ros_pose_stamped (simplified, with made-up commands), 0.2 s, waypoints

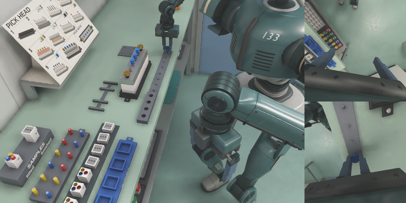R 113 -511 30, 0 0 -100, 71 -70 0, 20. L 466 229 265, 0 0 -100, 0 100 0, 110. Base. Camera 745 491 822, -33 -63 -70, -86 51 -6
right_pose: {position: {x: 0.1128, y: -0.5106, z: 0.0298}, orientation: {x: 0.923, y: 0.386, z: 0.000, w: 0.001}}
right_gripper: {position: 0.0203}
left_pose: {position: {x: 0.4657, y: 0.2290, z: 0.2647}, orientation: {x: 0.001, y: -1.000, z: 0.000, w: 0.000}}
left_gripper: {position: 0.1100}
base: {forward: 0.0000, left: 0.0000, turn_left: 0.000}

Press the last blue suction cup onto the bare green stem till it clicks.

right_pose: {position: {x: 0.1300, y: -0.5011, z: 0.0689}, orientation: {x: 0.923, y: 0.386, z: 0.000, w: 0.000}}
right_gripper: {position: 0.0093}
left_pose: {position: {x: 0.4655, y: 0.2294, z: 0.2646}, orientation: {x: 0.001, y: -1.000, z: 0.000, w: 0.000}}
base: {forward: -0.0001, left: 0.0000, turn_left: 0.000}
